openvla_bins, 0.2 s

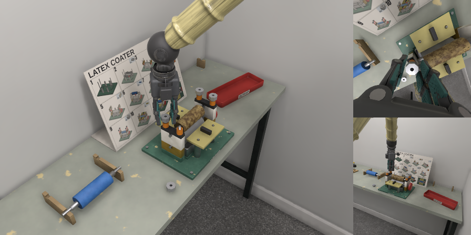R -35 -6 980, 0 77 63, 99 -8 10, 34. Base. Camera 792, 0 -77 -63

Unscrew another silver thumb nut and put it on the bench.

128 128 128 129 193 182 77 128 128 128
